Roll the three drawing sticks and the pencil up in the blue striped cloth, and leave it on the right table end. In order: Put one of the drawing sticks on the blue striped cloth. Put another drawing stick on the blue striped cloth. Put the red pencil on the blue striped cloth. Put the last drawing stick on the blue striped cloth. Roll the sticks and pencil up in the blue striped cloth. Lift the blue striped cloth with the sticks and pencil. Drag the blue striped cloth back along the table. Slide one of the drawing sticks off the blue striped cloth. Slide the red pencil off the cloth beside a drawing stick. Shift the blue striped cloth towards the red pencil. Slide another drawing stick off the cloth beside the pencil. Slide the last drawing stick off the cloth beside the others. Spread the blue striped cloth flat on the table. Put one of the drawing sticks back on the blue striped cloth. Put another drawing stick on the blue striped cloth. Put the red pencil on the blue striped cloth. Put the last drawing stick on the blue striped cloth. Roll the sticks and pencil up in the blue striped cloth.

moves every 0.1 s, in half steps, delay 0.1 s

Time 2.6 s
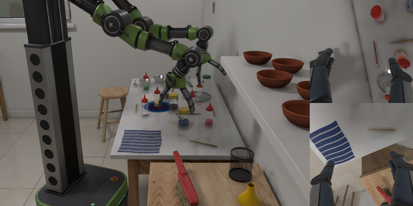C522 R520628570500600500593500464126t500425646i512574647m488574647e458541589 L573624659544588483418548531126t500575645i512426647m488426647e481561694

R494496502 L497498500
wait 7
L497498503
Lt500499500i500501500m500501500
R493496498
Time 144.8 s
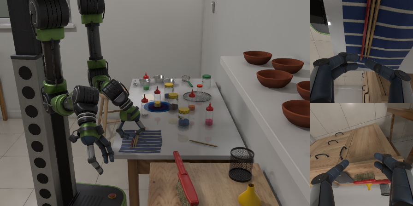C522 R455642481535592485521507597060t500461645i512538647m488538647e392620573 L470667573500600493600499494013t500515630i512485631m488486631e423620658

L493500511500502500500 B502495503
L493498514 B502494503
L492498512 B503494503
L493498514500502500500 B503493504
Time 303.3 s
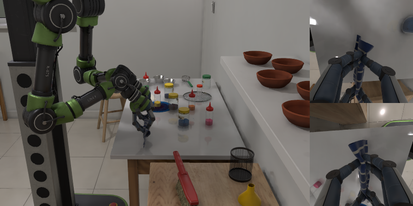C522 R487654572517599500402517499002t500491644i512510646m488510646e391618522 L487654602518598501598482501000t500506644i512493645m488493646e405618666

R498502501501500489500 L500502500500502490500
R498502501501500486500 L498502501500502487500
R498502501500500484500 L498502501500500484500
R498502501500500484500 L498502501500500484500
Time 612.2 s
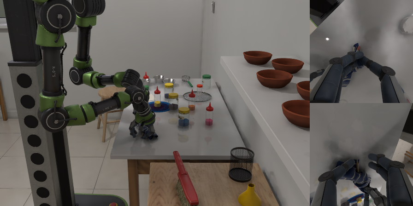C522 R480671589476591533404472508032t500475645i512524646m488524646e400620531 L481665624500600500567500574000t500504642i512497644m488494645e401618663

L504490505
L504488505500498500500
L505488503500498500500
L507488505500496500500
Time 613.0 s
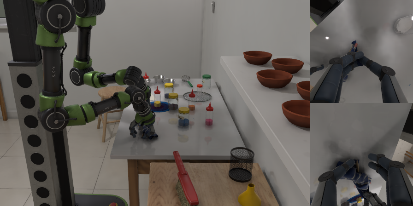C522 R480671589476591533404472508032t500475645i512524646m488524646e400620531 L483662626500600500565500576000t500504642i512497644m488494645e402619661

L505488503500496500500
L505488503
L505488503
L505488503502498499500
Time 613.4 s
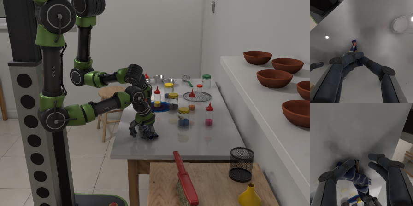C522 R480671589476591533404472508032t500475645i512524646m488524646e400620531 L485660626500600500564500577000t500504642i512497644m488494645e403619660

L505488503
L507486502500498500500
L507486502500498500500
L507488499
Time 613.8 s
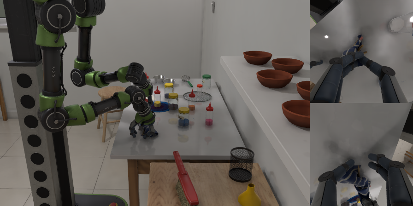C522 R480671589476591533404472508032t500475645i512524646m488524646e400620531 L486658627500600500563500578000t500504642i512497644m488494645e404619659

L507488499500498500500
L508488501
L507488502500498500500
L507490502
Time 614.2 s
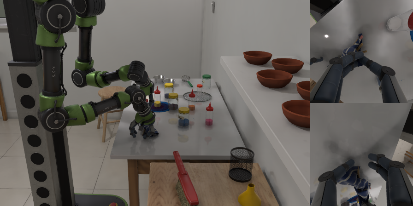C522 R480671589476591533404472508032t500475645i512524646m488524646e400620531 L487656627500600500562500579000t500504642i512497644m488494645e405620657

L506492501500498500500
L503494500
hold
L498498501
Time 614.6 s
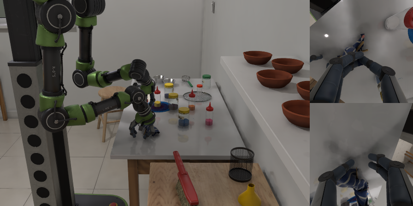C522 R480671589476591533404472508032t500475645i512524646m488524646e400620531 L489654627500600500561500579000t500504642i512497644m488494645e406620656

hold
hold
hold
hold
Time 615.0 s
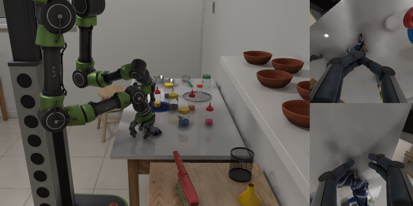C522 R480671589476591533404472508032t500475645i512524646m488524646e400620531 L489654628500600500561500579000t500504642i512497644m488494645e406620656

hold
hold
hold
hold
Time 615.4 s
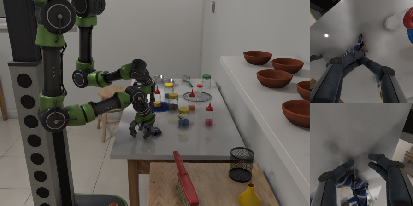C522 R480671589476591533404472508032t500475645i512524646m488524646e400620531 L489654628500600500561500579000t500504642i512497644m488494645e406620656

hold
hold
hold
hold
hold
hold
hold
Rt500498500
hold
Rt500498501
hold
Rt500499501
hold
R497504500
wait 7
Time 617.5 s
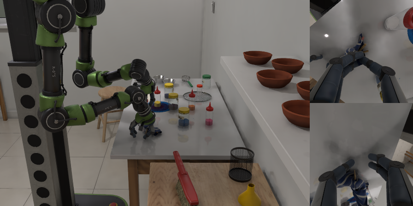C522 R480671589476591533404472508031t500475646i512524646m488524646e400620531 L489654628500600500561500579000t500504642i512497644m488494645e406620656

hold
Rt500498500
hold
hold
hold
Rt500498501
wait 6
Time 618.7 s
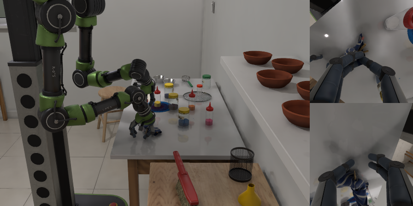C522 R480671589476591533404472508032t500475645i512524646m488524646e400620531 L489654628500600500561500579000t500504642i512497644m488494645e406620656

hold
hold
hold
hold
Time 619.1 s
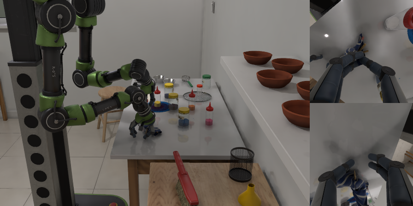C522 R480671589476591533404472508032t500475645i512524646m488524646e400620531 L489654628500600500561500579000t500504642i512497644m488494645e406620656

hold
hold
hold
hold
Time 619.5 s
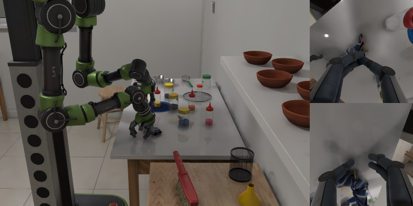C522 R480671589476591533404472508032t500475645i512524646m488524646e400620531 L489654628500600500561500579000t500504642i512497644m488494645e406620656

Rt500497501
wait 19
R499502498500500500500 L500498500499502498500
R499502498499500498500 L500498500499504498500
R500500497 L498498501499506498500
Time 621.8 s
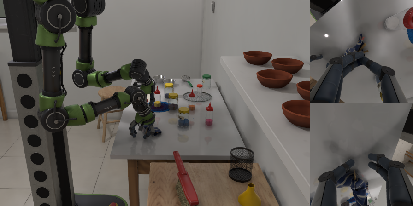C522 R480671589476591533404472508032t500475646i512524646m488524646e400620531 L489654627500600500561500579000t500504642i512497644m488494645e406620656

R502500499497502497500t500499500 L498498501499508498500
R502498499497502497500 L500498500499508498500
R502498499497502497500 L500496500497510500500
R502496499496502495500t500501500 L500496500497510500500
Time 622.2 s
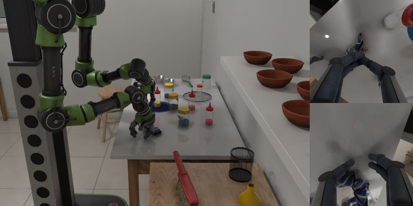C522 R480671589478592532404474508032t500475646i512524646m488524646e400620531 L489654628501600499565500576000t500504642i512497644m488494645e405620657

R502494499496502495500 L498496501497512500500
R500494500495502494500 L498496501499512498500
R502494499 L498494501499514498500
R500494500498502494500 L498496501499514498500
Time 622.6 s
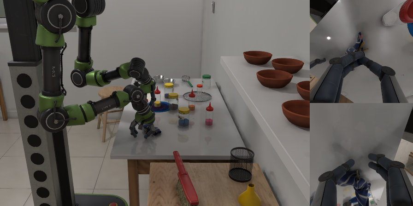C522 R481670588481593530403477510032t500475646i512524646m488524646e400620531 L489653628501600498570501572000t500504642i512497644m488494645e404619657

R502494499496502493500i500501500 L498496501497514500500
R502494499496502493500i500499500m500499500 L498496501496514498500
R503494500495502494500 L498496501496514498500
R503494500496502495500 L498496501497514497500
